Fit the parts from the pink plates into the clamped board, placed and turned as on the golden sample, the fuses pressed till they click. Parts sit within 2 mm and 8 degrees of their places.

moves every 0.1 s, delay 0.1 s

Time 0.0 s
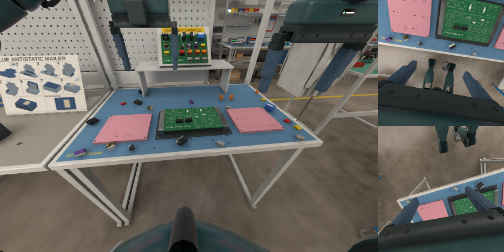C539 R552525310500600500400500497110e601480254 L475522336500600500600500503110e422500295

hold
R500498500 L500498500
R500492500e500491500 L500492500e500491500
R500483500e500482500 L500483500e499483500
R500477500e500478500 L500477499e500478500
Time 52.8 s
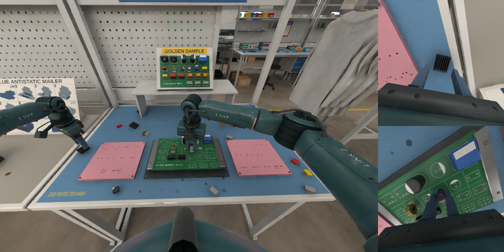C539 R500607345499600502597502476020e569552310 L371615352500600500412500548048e381544280

L500512500
hold
L500502500
L500500500500500500460
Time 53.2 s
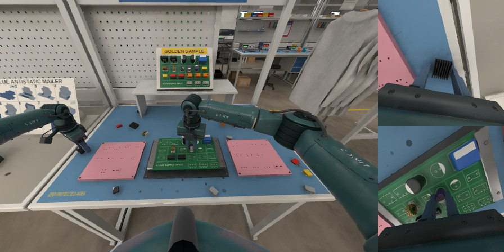C539 R500607345499600502597502476020e569552310 L371620352500600500412500548048e382546280

L500500500500500500460
L500500500500500500460
L500500500500500500463
hold
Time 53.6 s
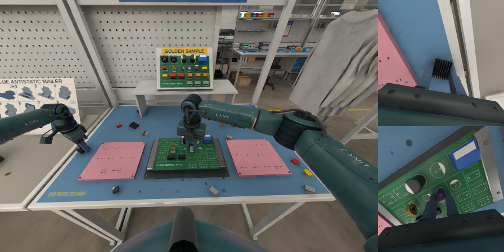C539 R500607345499600502597502476020e569552310 L371620352500600500412500548035e382546280

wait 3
R500501500500500500514 L500496500
R500500500500500500507 L501490500
L504483499499498500500
R500498500 L510477497498495499500
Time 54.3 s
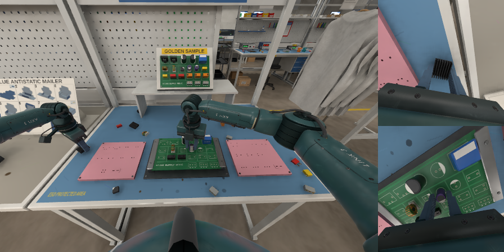C539 R500607345499600502597502476027e569553310 L371618352500600500413500548035e381545280

R500493500 L526477494497488496500
R499486499500500502519 L541480491495481493500
R499478494501501506500 L554484488492476492500
R498472489501503512500 L563486485489472491500
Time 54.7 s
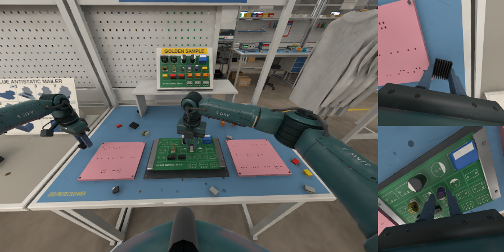C539 R500604345497600502597503476030e569551310 L382609349506600496406507532035e380541278

R495468482501505521500 L566488484487471492500
R493465475501507529500e524505493 L566488484486470492500e505494507
R493464470500508533500e549517477 L567488485485471493500
R493465468499508536500e550521471 L568487485484471494500
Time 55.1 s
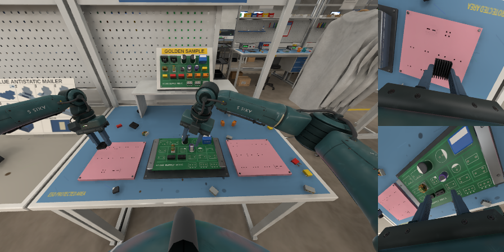C539 R498590337469595505590531469046e583552306 L410603343522596484403520487035e381539279

R492471473498506531500 L567487484483472495500
R491478480498504524500 L566487485482472496500
R492489488498502515500 L566488485481473497500
R495497495499501507500 L567487485480474497500
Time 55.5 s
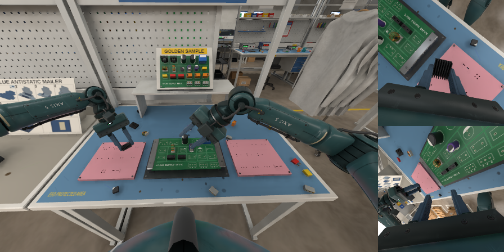C539 R495576326431572508564566461046e600560295 L439597336538589474420517443035e385538284

R498500498 L566487485478475498500
R500500499500500501500 L565487485478476498500e521498518
R500500500 L561488486479478499500
L553489488480481500500
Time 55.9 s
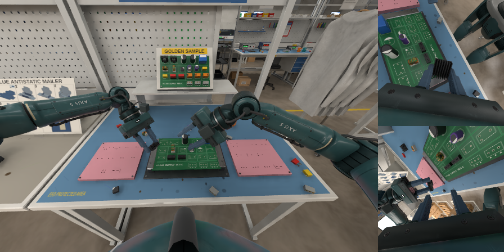C539 R494575324426567508559570460046e602562293 L468592329552577464447495415035e393538292

L539492492485486500500
L523495496491491500500
L511498498
L503500499499499500500
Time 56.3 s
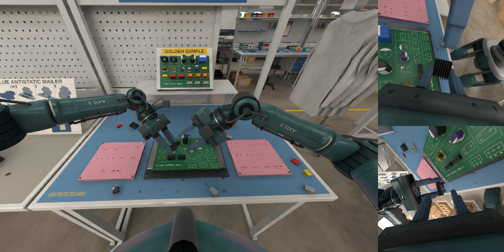C539 R494575324426567508559570460046e602562293 L486588325560569459467475409035e400538296

L500500500
hold
R499501500500500500481
R497504501
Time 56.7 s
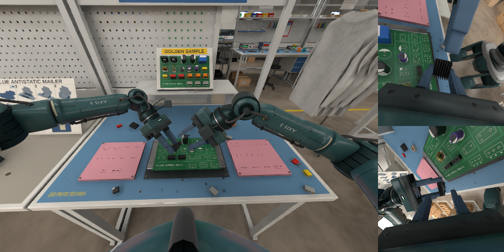C539 R494575324426567508559570460046e602562293 L487588325560568459468474409035e400538297

R493508502500499501500
R487513502
R483516502
R486513502
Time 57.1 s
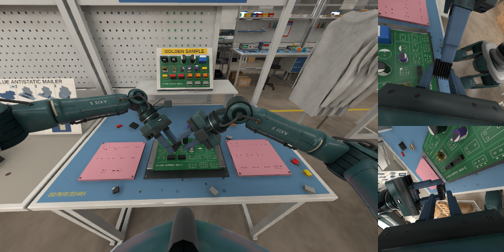C539 R489580325425566507559571461027e599564294 L487588325560569459467474409035e400538297

R491508501
hold
R499501500
hold
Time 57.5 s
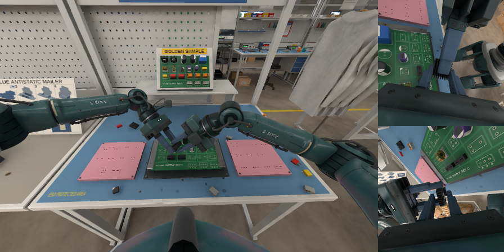C539 R486583325425566508559571461027e596566296 L487588325560569459467474409035e400538297

R500500500500500500473
hold
hold
hold
hold
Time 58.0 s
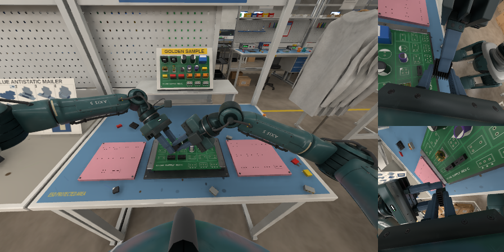C539 R486583325425566508559571461012e596566296 L487588325560569459467474409035e400538297

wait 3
L500500500500500500514
L500500500500500500512
hold
hold
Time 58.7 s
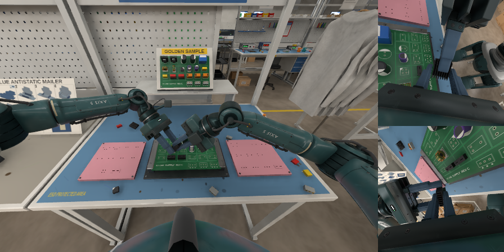C539 R486583325425566508559571461012e596566296 L487588325560569459467474409045e400538297

hold
L499499500
L497496502
L493491505
L486488507502501500500
